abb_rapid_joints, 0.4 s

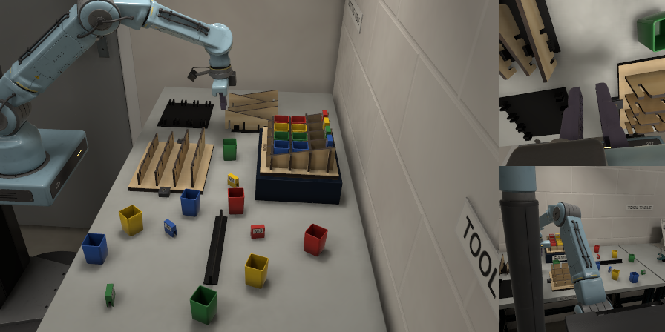R joints -4 43 20 75 -37 71 7, 658 160 125, 8 0 -100, 1 -100 0, 15. Torso joints 488. Base. Camera 783 -1105 731, -3 83 -55, 100 5 2
MoveAbsJ [-4.2,42.8,20.0,75.4,-36.8,70.6,6.8], vmax, fine, tool0;
g_MoveTo 15.0;
Set_torso [488.4];
Set_base [0.0,0.0,0.0];

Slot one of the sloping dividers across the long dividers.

MoveAbsJ [-4.2,42.7,20.0,75.5,-36.8,70.7,6.7], vmax, fine, tool0;
Set_base [0.9,98.4,0.1];
